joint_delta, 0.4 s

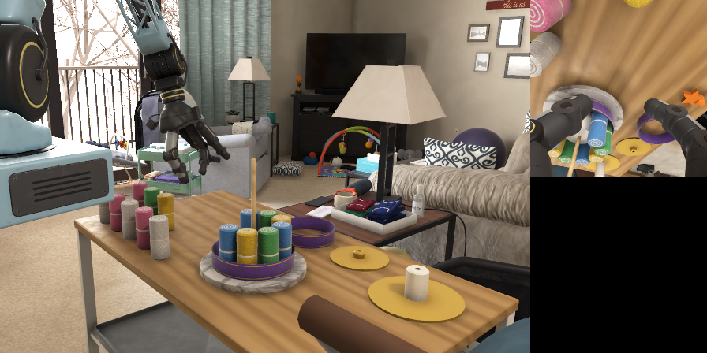R joints -41 35 -19 117 -9 33 21, 594 176 186, 6 -27 -96, 98 20 1, 57, tips 0 -41 176, 30 125 157, 0 39 178, -30 122 159. Torso joints 553. Camera -226 -736 473, 75 61 -24, 64 -77 1

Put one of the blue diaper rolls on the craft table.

R573479478532499485466501t500500500i500499501m500500500r500503497
